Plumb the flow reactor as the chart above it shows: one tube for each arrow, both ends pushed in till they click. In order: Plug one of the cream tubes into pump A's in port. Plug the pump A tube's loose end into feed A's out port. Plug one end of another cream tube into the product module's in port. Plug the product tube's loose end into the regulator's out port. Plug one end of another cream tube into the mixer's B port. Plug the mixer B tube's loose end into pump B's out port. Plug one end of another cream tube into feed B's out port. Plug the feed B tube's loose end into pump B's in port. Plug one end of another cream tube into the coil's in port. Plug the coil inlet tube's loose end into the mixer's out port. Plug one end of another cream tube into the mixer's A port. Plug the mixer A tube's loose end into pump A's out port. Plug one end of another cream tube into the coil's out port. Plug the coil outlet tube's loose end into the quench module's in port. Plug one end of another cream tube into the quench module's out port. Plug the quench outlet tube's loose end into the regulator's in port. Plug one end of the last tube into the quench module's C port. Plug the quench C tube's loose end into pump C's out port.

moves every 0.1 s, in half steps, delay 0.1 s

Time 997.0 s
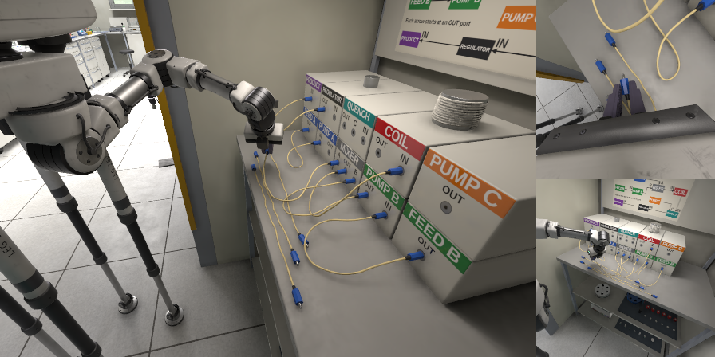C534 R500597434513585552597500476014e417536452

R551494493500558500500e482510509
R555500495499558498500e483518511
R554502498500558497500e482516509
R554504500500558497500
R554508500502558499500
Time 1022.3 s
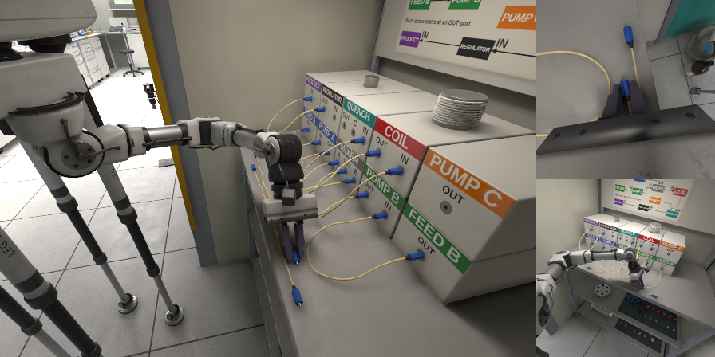C534 R515612336512585448402500478014e451581435

hold
hold
R500486503
R501472507500498500500
R498456517500490500500
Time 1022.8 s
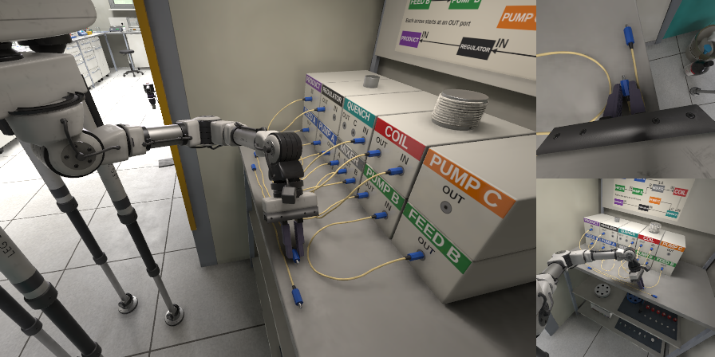C534 R515609337512585448403500478014e451580435

R496446527500478500500
R493434536500462500500e472458532
R492428545500450500500e464448539
R490424552499446498500e460442537
R491424553499446498500
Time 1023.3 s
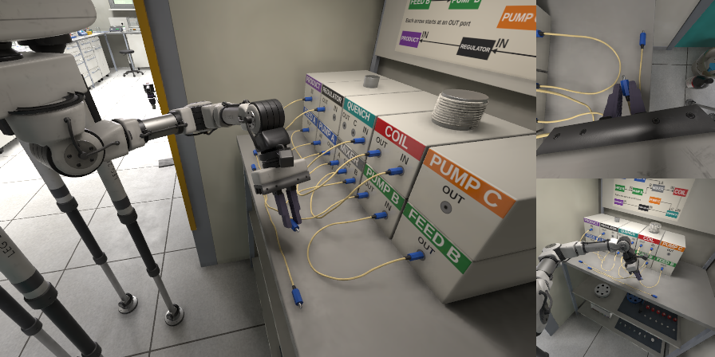C534 R513592347530585456417501445014e444568443

R495428555500446500500
R499434560498446501500
R511442568500444500500
R519452575500444500500e470448514
R528464580500444500500e472454512
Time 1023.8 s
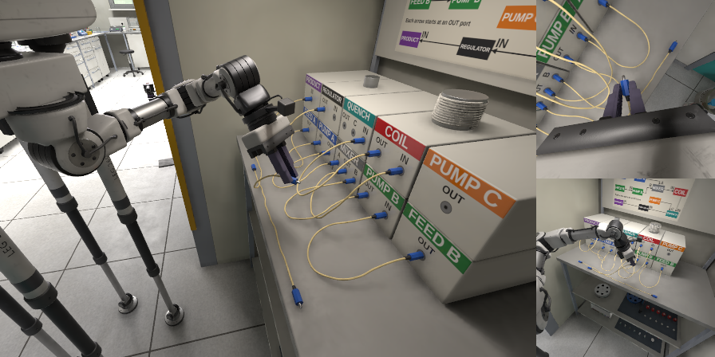C534 R513576362547584473450501413014e437557447

R535474582500446500500e479460506
R538482583500446500500e486464501
R539486581500444500500e493468498
R540486583502444499500e499472496
R540484583502448499500e501472494
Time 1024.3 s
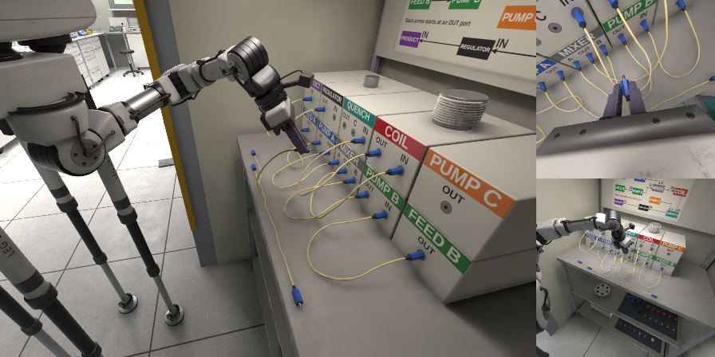C534 R523570384554584499499500400014e432547449

R544484590500464500500e496482498
R551484600500480500500e492498503
R558494605e494508505
R564508600e504518502
R564516571e515518496
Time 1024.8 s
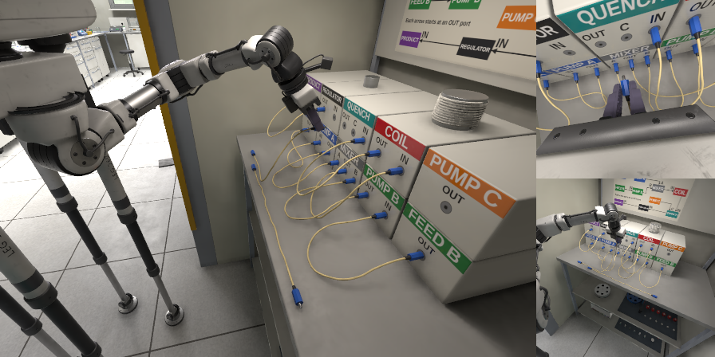C534 R536567410552584512522500403014e432544448

R559520542
R545514521
R529508508
R514502502
hold
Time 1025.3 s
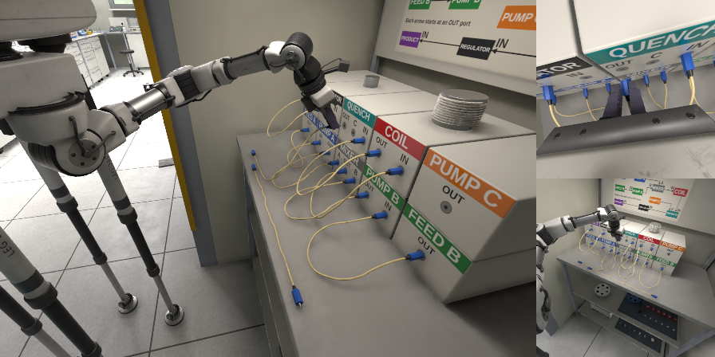C534 R548570419553584512522500403014e437547446

hold
hold
R510500503
R518500503498498501500
R521502504
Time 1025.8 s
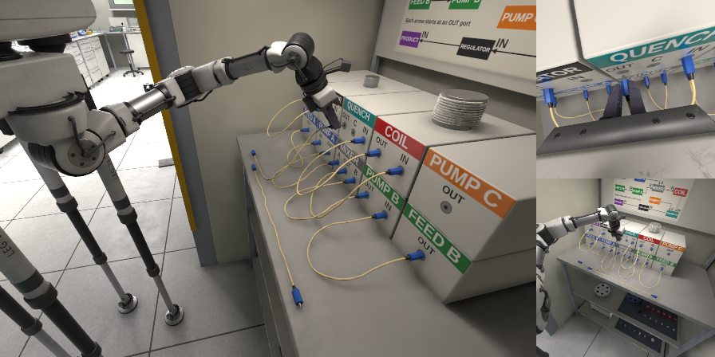C534 R550570420552584512523500403014e439547445

R520502502
R522502505502500499500
R525502506
hold
hold
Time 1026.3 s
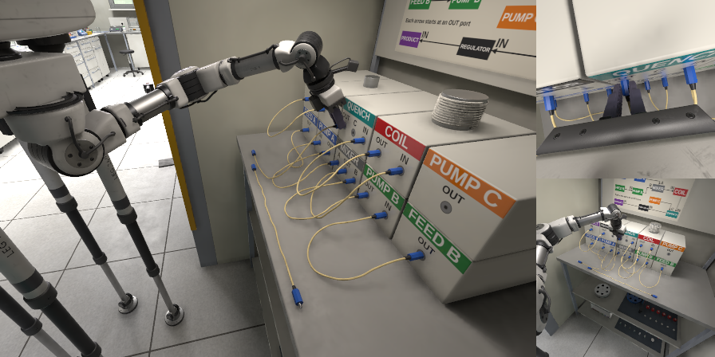C534 R553571420550586512523500403014e442547443

R510502503
R504502502502500496514
R503502500500500497512
hold
R503502500500500497500
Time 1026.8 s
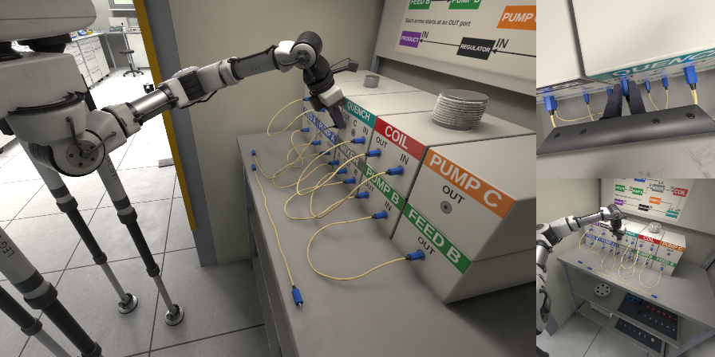C534 R553571420551585512523500403014e442547443

hold
R503500500
hold
hold
hold
R488482497e488484504
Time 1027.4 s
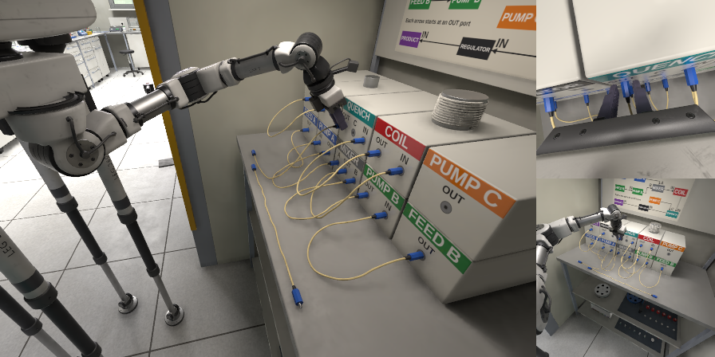C534 R553571420552585512523500403026e441548443

R468466495500500500503
R429456498
R395462499e420484541
R376476504e404492546
R371490505498496501503e398502542
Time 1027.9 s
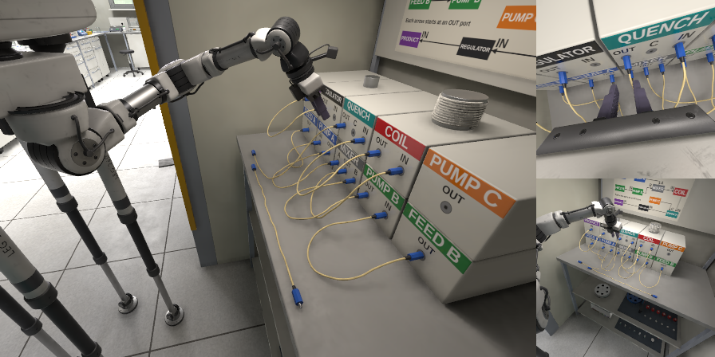C534 R533562420553584513523500403029e426543451

R385502507498478501495e416496529
R399510508500456503500e437480514
R409518511500444503500e454476506
R414526517498442501505e460480504
R422536527498442501500e464486503
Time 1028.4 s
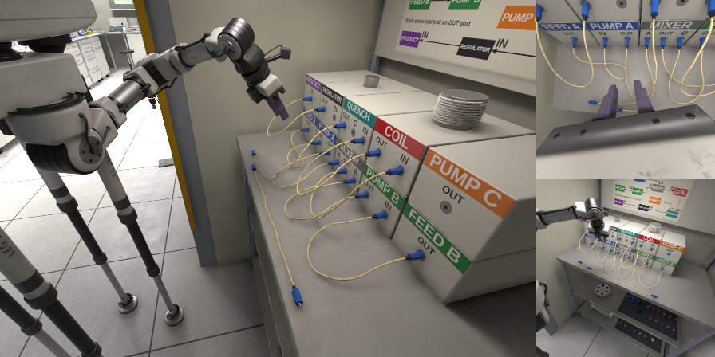C534 R506565422544584530557500418024e408540455

R429546533498442501500e470492504
R440554540500442500500
R452556549501442502500e480480498
R462560555500442503500e487470493
R470558559498442501500e495484497
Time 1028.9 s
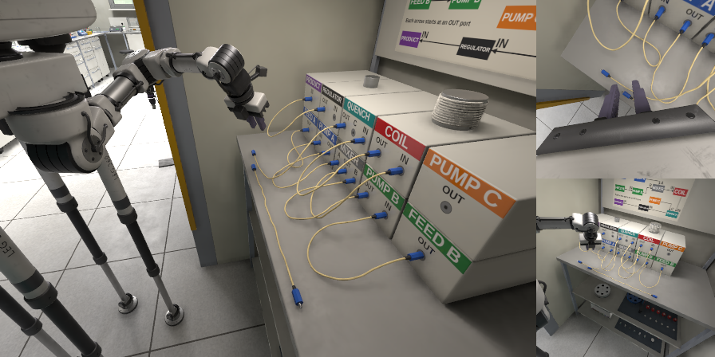C534 R491579434523585548591500458024e402536455

R476560560500442500500
R480562562500442500500
R483566559498444501500e517506499
R486566557500446500500e519494495
R493564546500462500500e517506499
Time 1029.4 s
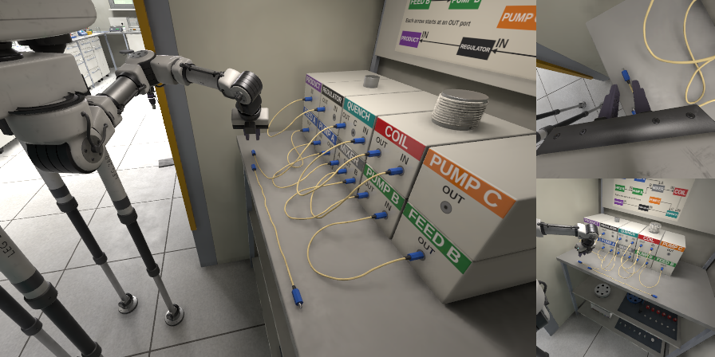C534 R485596450495585553599500510024e406537455

R501562533500480500500
R505550519
R506534508
R504516502
hold
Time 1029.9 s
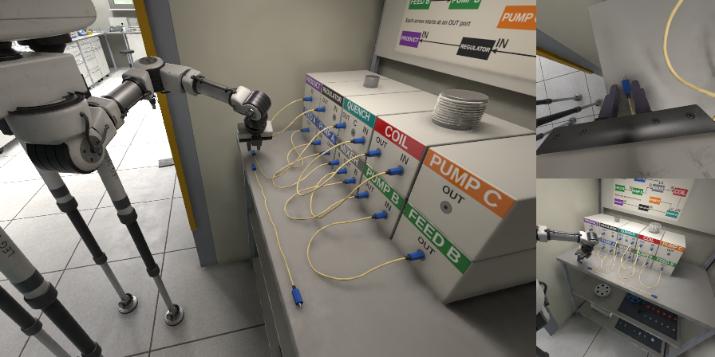C534 R486607455490585552598500519024e408542456

hold
R500514500500500500495
R498526501
R498524501
R498516501500500500505
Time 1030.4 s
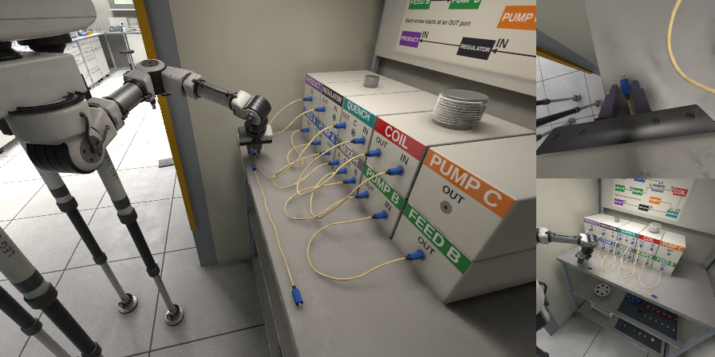C534 R486611455490585552598500519019e409545457

R499510498
R500504500500500500481
hold
hold
hold
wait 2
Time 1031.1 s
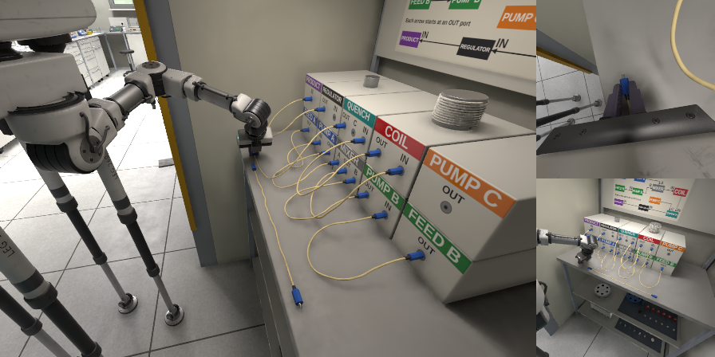C534 R486612455490585552598500519014e409546457

R500488497e500486497
R502474496500502500500
R501458492500514500500
R501450489500528500500
R503438485500540500500
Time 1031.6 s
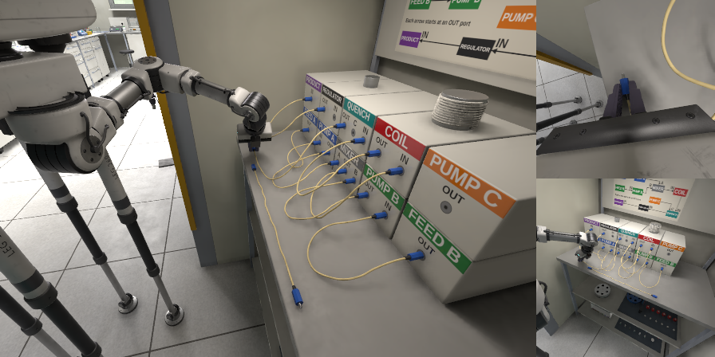C534 R486604454496585553600500509014e406541456

R505430481500550500500e452460495
R505426478500556500500e444460494
R505428478500556500500e445472495
R513430477500556500500e452484497
R521434475500556500500e462490497
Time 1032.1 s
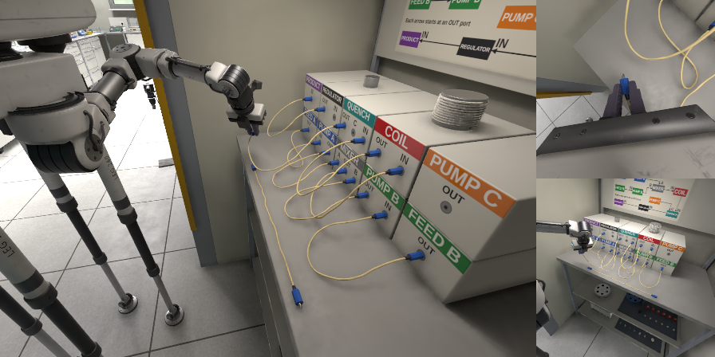C534 R488585448522585549592500460014e392533455

R535440477500556500500e479498499
R549448479500556500500e497506502
R561460480500556500500e512516506
R568470482502556499500e522524508
R572478484502556499500e529526508
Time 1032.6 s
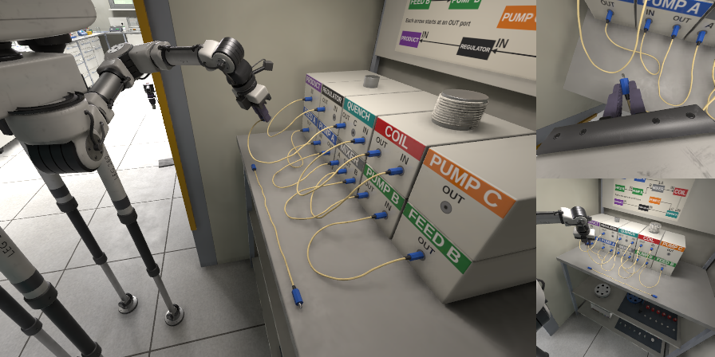C534 R500573443541585534564500423014e391533455

R574480484502556499500e536526507
R580482485500552500500e554524503
R588482482500542500500e567518498
R603492475500524497500e591508486
R613504472e605500475
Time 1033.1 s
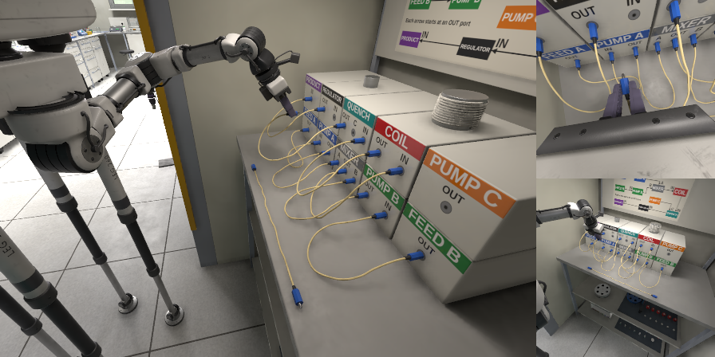C534 R525568437552584512523500403014e409540455

R599514480e591500473
R575516491500500500500
R550512501
R532508505
R515502503502498499500
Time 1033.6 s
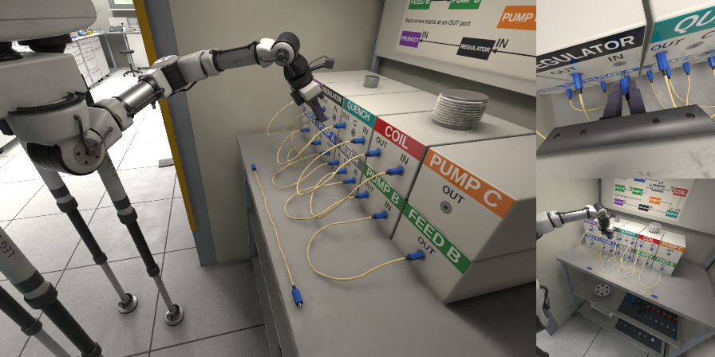C534 R543572435552585511522500402014e425541450

hold
R498500501
hold
hold
hold
R508498504
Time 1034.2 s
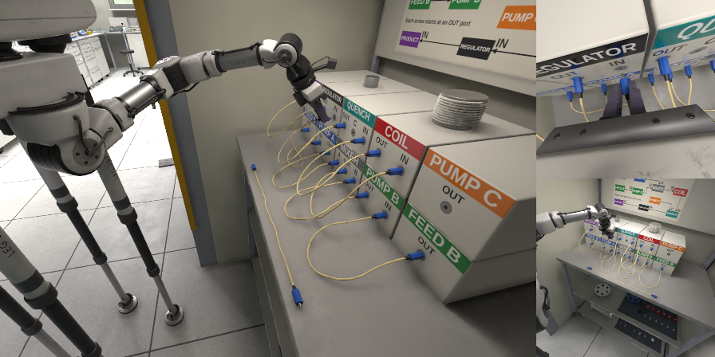C534 R544572435552584512523500403014e427541450

R518496506500500503500
R519498505
R520498502
R519500505
R522500505
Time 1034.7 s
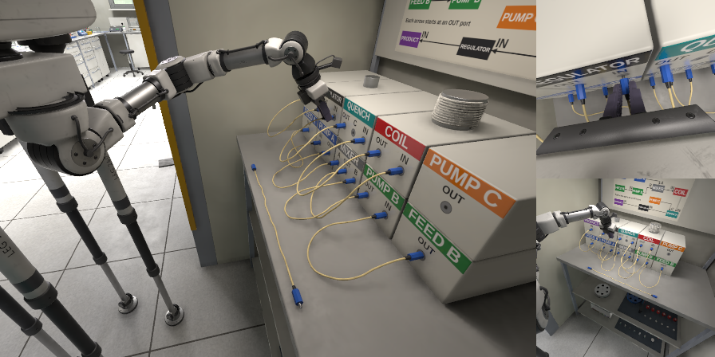C534 R547571436550586512523500403014e432541448

R518500503
hold
hold
R508500501
R503500500501500494514
R503500500500500497512e491492502
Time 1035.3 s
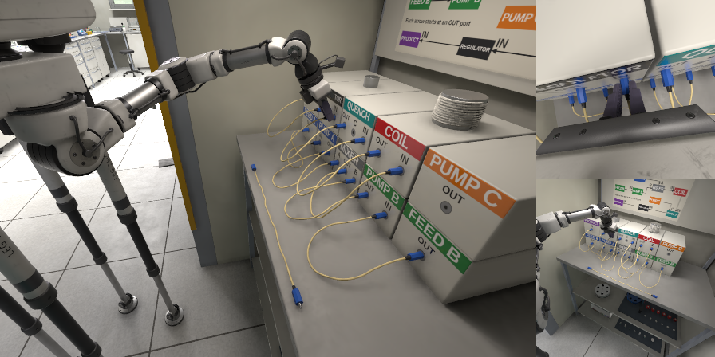C534 R548571437551585512523500403014e432541448

R503500500500500497500e496494501
hold
hold
hold
hold
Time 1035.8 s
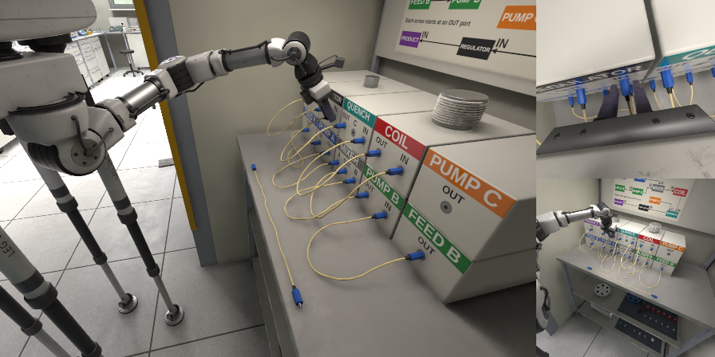C534 R549571437552585512523500403026e432541448

hold
R488482497
R471466495
R436456490500500500503
R405460486e420474525
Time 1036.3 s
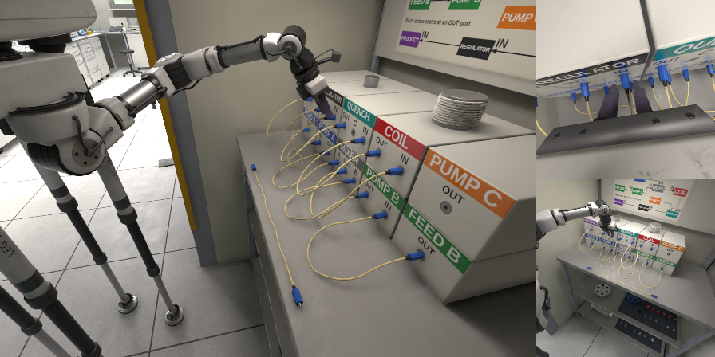C534 R544566436552585512523500403026e429539448

R389472483500496500500e406476526
R389486483498490501496e409482521
R402498483498472501500e428476509
R415504486498454501500e454482503
R423508487500446503500e476492501
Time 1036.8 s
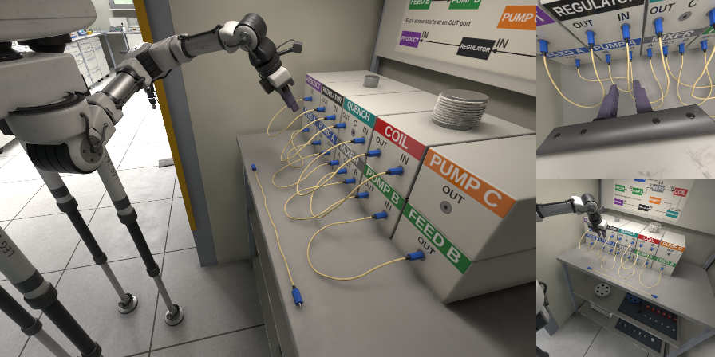C534 R515562431549584522541500409024e405532454

R426516490500446503500
R429526490500444500500
R431534494500444500500
R441544496498446501500e497478492
R449554497498446501500e513482490
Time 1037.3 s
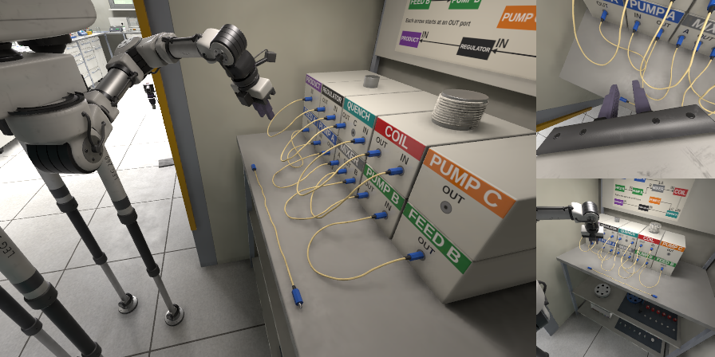C534 R496569429532585542580499440024e401528453

R459562497501444502500e527488492
R466568496501444502500e538498493
R473572498500446500500e542506495
R479574499498446501500e547518498
R484574500498446501500e552524497
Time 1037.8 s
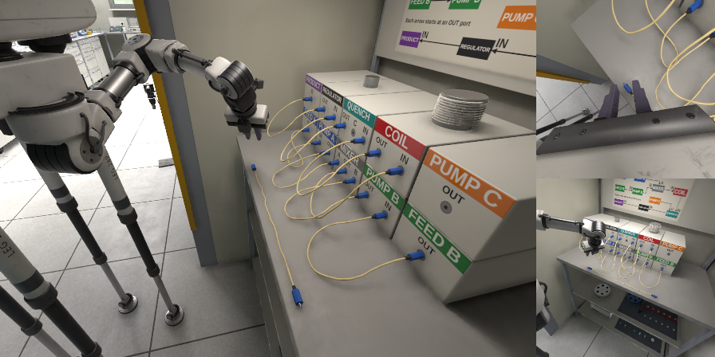C534 R488587429507585553599500487024e411529451

R490576500500448500500e549514491
R495570504500462500500e538512493
R500560503500478500500
R504548502
R506536501
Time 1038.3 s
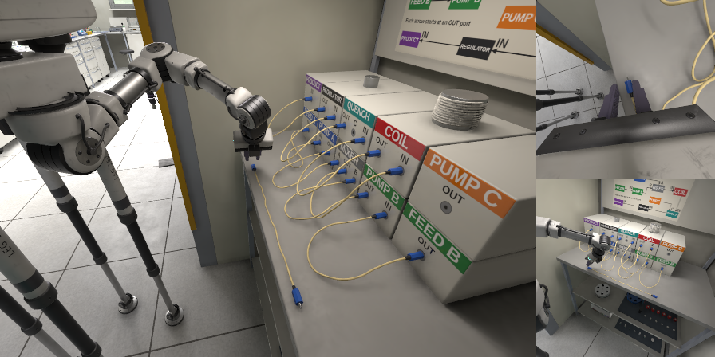C534 R487605429491585553599500516024e421534450

R503518500
hold
R500500500
hold
R500502500500498500495
R500514500500492500500
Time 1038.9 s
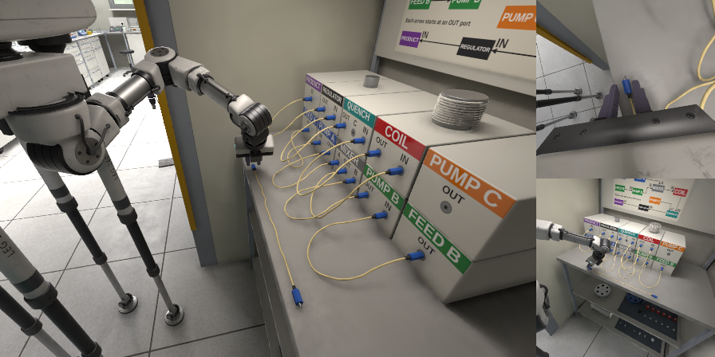C534 R487607429491585552599500516024e422536450

R503524500500488500500
R503524500500492500506
R500518500
R499510498499500498500
R500504500499500498481
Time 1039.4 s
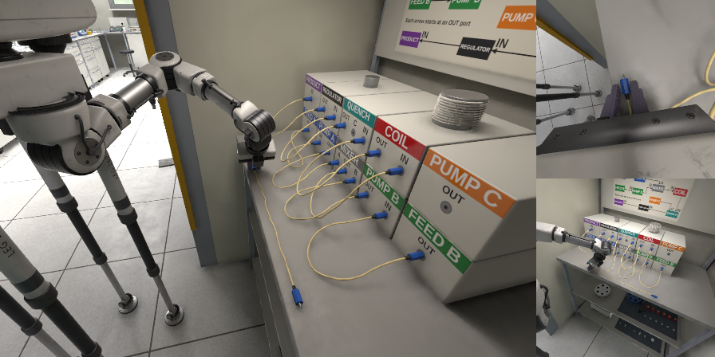C534 R487612429488585552598500522019e424539451

hold
hold
hold
hold
hold
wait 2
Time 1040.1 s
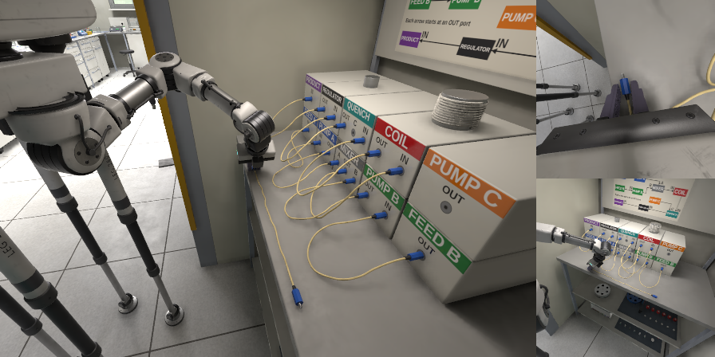C534 R487612429489585551598500522014e423539451

hold
hold
R500486497e501484494
R501472494
R503456490500512500500
R503446488500528500500
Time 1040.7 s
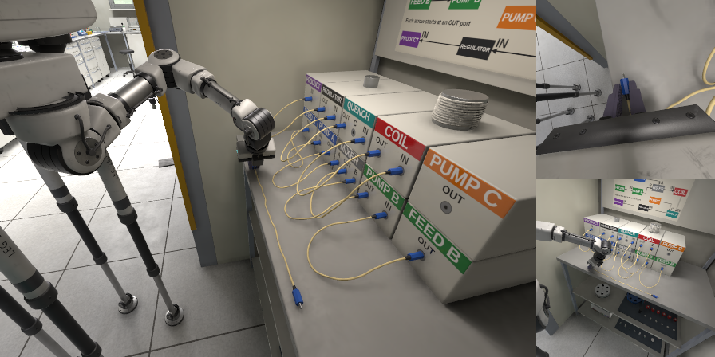C534 R487608429489585552598500521014e423535450

R503436482501542502500
R506428475501552502500
R509424473500558500500e458482505
R512424473498558501500e458504515
R517426474498558501500
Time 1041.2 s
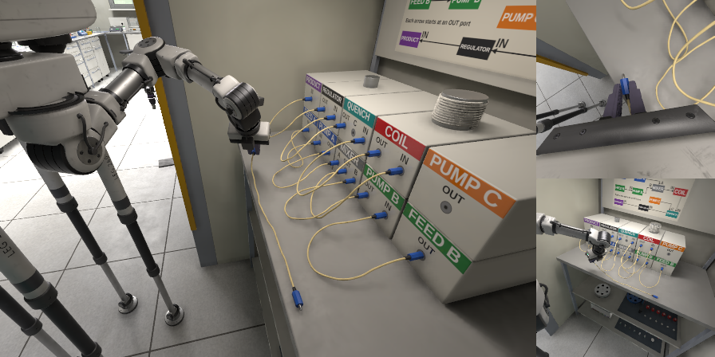C534 R489590422512585551597500477014e413530451

R530430474500558500500
R544440472502558499500
R558452474500558500500e501504502
R569466481500558500500e510512503
R576474483500558500500e517522505
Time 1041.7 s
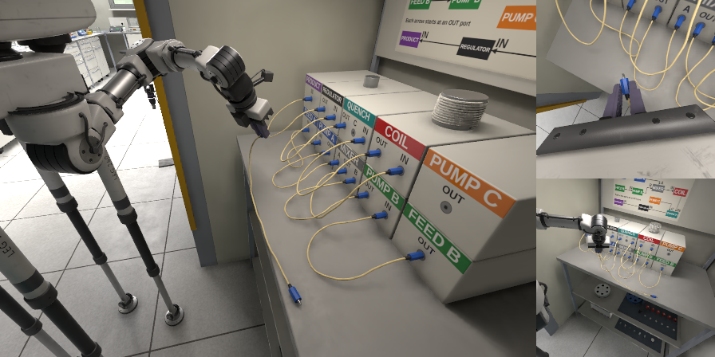C534 R498575416534585540575500434014e410530452

R579480483499558498500e524530504
R580482485499556498500e530530502
R586484483502550499500e545526495
R596486480502542499500e562518484
R608494473500524500500e583510470
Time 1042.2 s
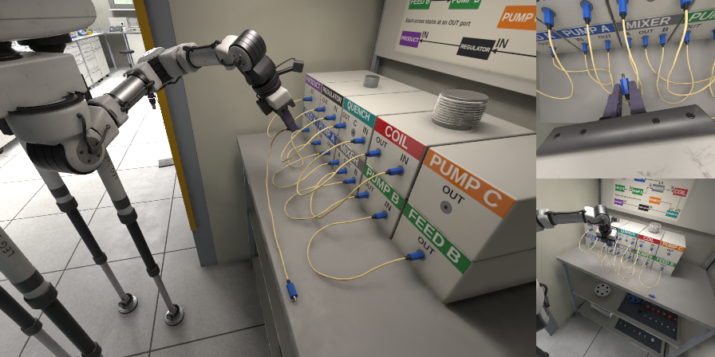C534 R522568411550585516530500404014e422537451

R616504469e598504456
R603514475e583506457
R578520489e558508467
R552514502
R534508504
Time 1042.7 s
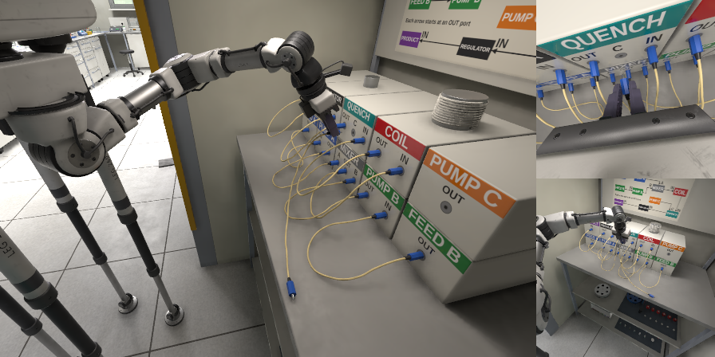C534 R546570406550586512523500403014e439539442

R517504502
hold
hold
hold
R505498503
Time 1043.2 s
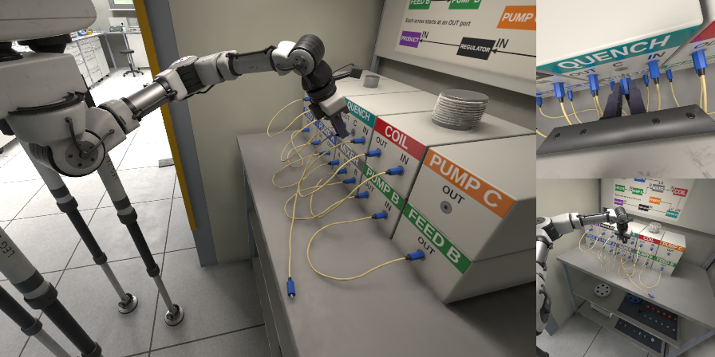C534 R551571406551585512523500403014e443540440

R512496506499502498500
R517496505
R518498503
R519498505
R521498507
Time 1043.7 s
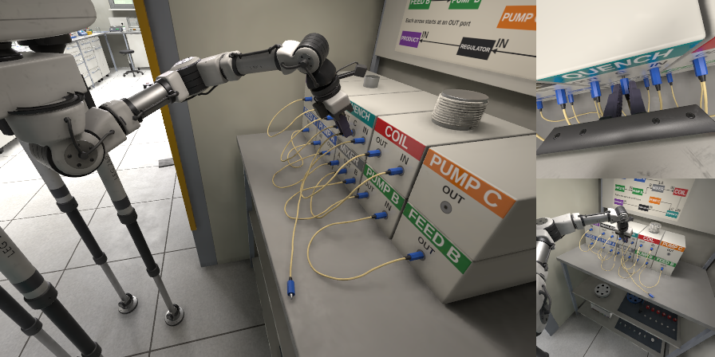C534 R554571407550586511522500402014e445540439

R518498506502500496500
R511498504
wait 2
R507498502
R501498502502500496514
R501498502500500497512
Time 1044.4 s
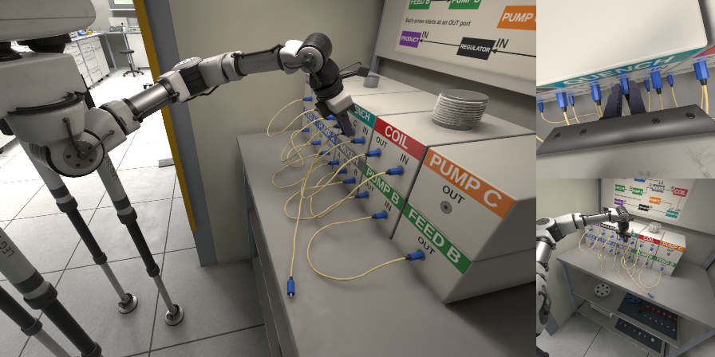C534 R555571407551586511522500402014e445540439

hold
hold
hold
hold
hold
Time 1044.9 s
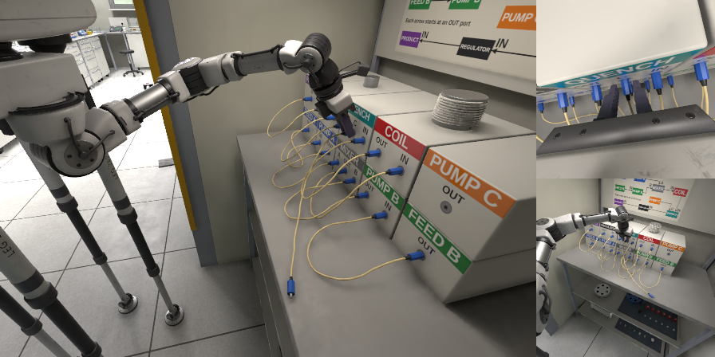C534 R555571408551585512522500402026e445541439

hold
R488484497
R471466490500500500505e482478507
R438456473e466468515
R408460455e449466523
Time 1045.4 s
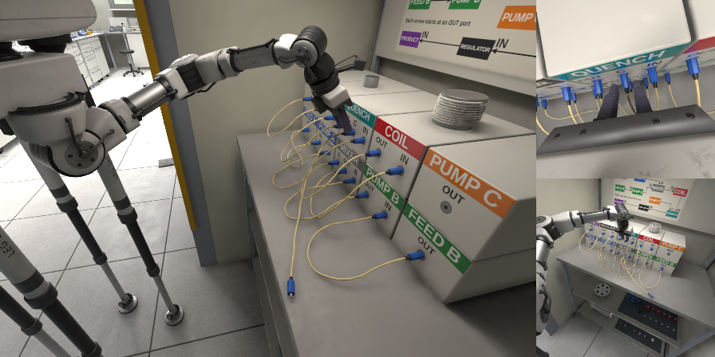C534 R551566406552585512522500402026e443539439

R391474446e443470525
R389490440500502500500e446482525
R396504437500512500500e455496523
R408512430500524503500e465510523
R423520426500540503500e477522519
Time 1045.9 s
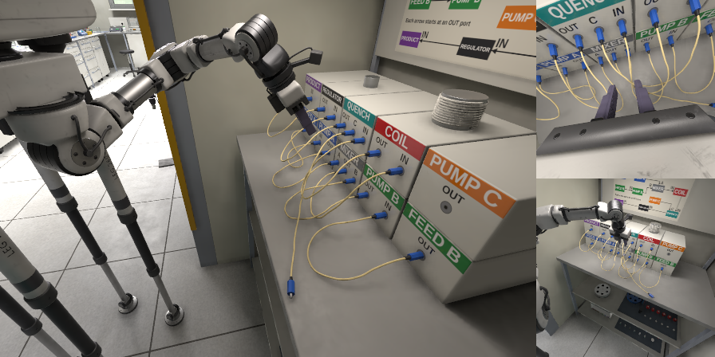C534 R521562389553584508514500401031e428533447

R438528422498552501500e485532517
R451534416498556501500
R462540413498558501500
R472544410500558500500
R479544409500558500500e538548493
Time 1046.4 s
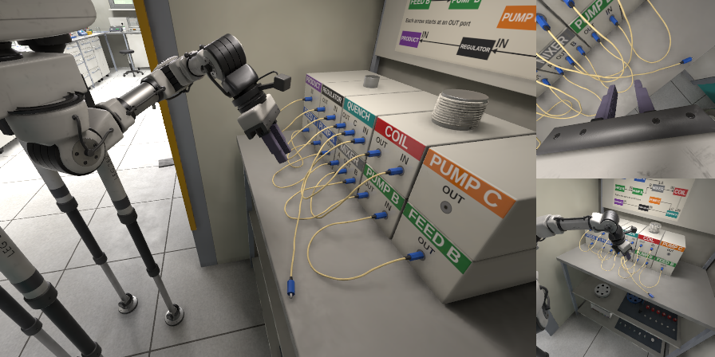C534 R509571366550585481464501407031e430545449

R489546412500558500500e544544485
R496548414498556501500e551544477
R501550415498556501500
R503550413500556500500
R503552413500556500500
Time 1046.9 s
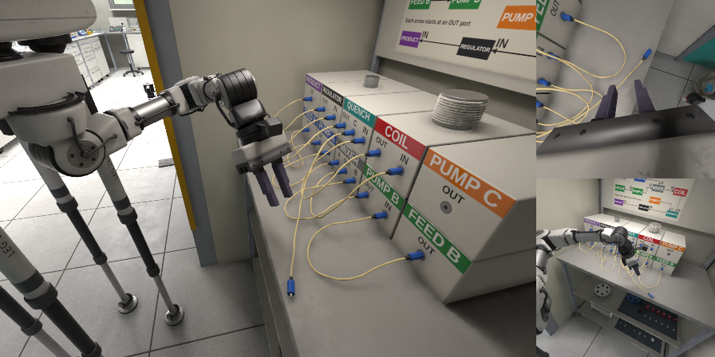C534 R508584343533585459422500437031e444557443

R503552413500556500500e563542450
R505554417500556500500e559538448
R507558423500552500500e555540446
R509562437499536498500e541538455
R511560456499516498500
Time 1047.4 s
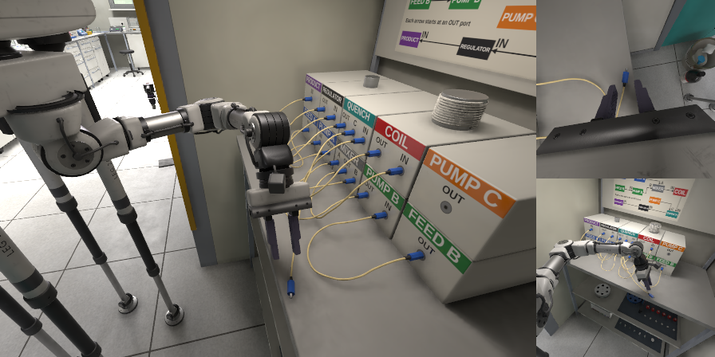C534 R509600322511585448402500479031e459568430

R511546478
R508534494
R504518499
hold
hold
